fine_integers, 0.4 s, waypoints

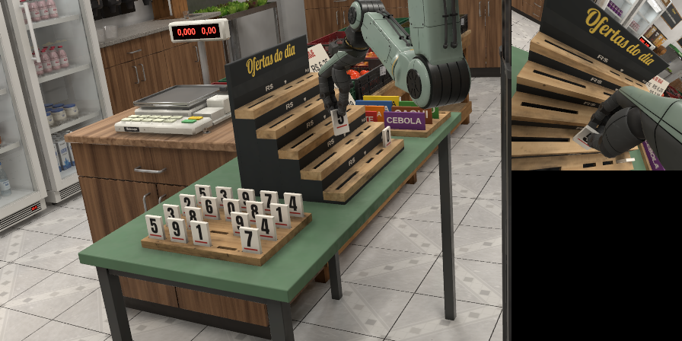R 315 -312 973, -3 2 -100, 73 -69 -4, 3, tips 20 46 148, 31 68 150, 8 68 149, -13 52 68. Base. Camera 19 1319 1391, 30 -90 -32, -95 -27 -13
31498,-31236,97259,-28566,-12296,288,329,1998,4568,14822,3118,6808,14980,837,6804,14931,-1339,5197,6756,0,0,0

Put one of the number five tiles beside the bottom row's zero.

24710,-41693,91963,-26439,-17258,-194,0,2197,5668,14522,2918,6107,14779,788,6237,14675,-1338,5205,6758,-1,1,0
